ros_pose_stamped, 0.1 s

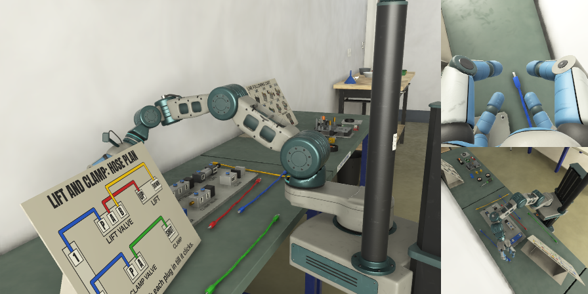R 612 455 93, -11 68 -73, 82 -36 -45, 56, tips 0 -37 157, 38 0 157, 0 37 157, -38 0 157. Base. Camera -464 916 521, 74 -62 -26, -65 -76 -3
pose: {position: {x: 0.6122, y: 0.4550, z: 0.0928}, orientation: {x: -0.814, y: -0.448, z: -0.125, w: 0.347}}
gripper: {position: 0.0559}
thumb: {thumb_x: 0.0000, thumb_y: -0.0375, thumb_z: 0.1574}
index: {index_x: 0.0376, index_y: 0.0000, index_z: 0.1574}
middle: {middle_x: 0.0000, middle_y: 0.0375, middle_z: 0.1574}
ring: {ring_x: -0.0375, ring_y: 0.0000, ring_z: 0.1574}
base: {forward: 0.0000, left: 0.0000, turn_left: 0.000}

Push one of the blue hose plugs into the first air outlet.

pose: {position: {x: 0.6180, y: 0.4718, z: 0.0867}, orientation: {x: -0.823, y: -0.422, z: -0.119, w: 0.360}}
gripper: {position: 0.0558}
thumb: {thumb_x: 0.0000, thumb_y: -0.0377, thumb_z: 0.1574}
index: {index_x: 0.0379, index_y: 0.0000, index_z: 0.1577}
middle: {middle_x: 0.0000, middle_y: 0.0371, middle_z: 0.1577}
ring: {ring_x: -0.0379, ring_y: 0.0000, ring_z: 0.1577}
base: {forward: 0.0001, left: 0.0000, turn_left: 0.000}
